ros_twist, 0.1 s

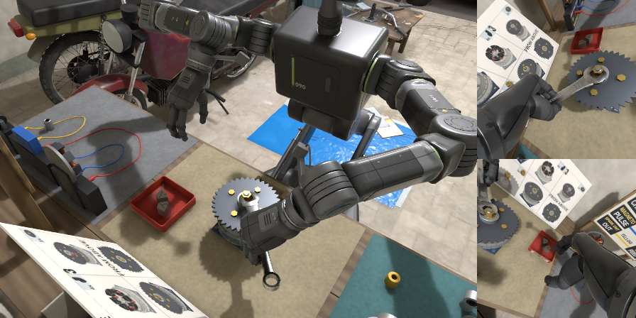R 521 -123 182, 0 0 -100, 100 -1 0, 59, tips 15 10 124, 24 83 125, 6 84 125, -10 40 66, -21 39 59. L 647 164 110, -17 -2 -99, -66 74 9, 0, tips 15 -44 122, 17 -54 124, 4 -49 122, -12 -50 120, -27 -56 109. Base. Camera 976 347 713, -57 -42 -70, -59 81 0

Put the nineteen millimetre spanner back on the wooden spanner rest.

right_twist: {linear: {x: 0.000, y: 0.000, z: 0.000}, angular: {x: 0.00, y: 0.00, z: 0.00}}
right_gripper: {position: 0.059}
right_thumb: {thumb_x: 0.000, thumb_y: 0.000, thumb_z: 0.000}
right_index: {index_x: 0.000, index_y: 0.000, index_z: 0.000}
right_middle: {middle_x: 0.000, middle_y: 0.000, middle_z: 0.000}
right_ring: {ring_x: 0.000, ring_y: 0.000, ring_z: 0.000}
right_little: {little_x: 0.000, little_y: 0.000, little_z: 0.000}
left_twist: {linear: {x: -0.014, y: -0.018, z: 0.001}, angular: {x: 0.00, y: 0.00, z: 0.00}}
left_gripper: {position: 0.000}
left_thumb: {thumb_x: -0.007, thumb_y: 0.001, thumb_z: 0.009}
left_index: {index_x: 0.000, index_y: 0.000, index_z: 0.000}
left_middle: {middle_x: 0.000, middle_y: 0.000, middle_z: 0.000}
left_ring: {ring_x: 0.000, ring_y: 0.000, ring_z: 0.000}
left_little: {little_x: 0.000, little_y: 0.000, little_z: 0.000}
cmd_vel: {linear: {x: 0.000, y: 0.000}, angular: {z: 0.00}}
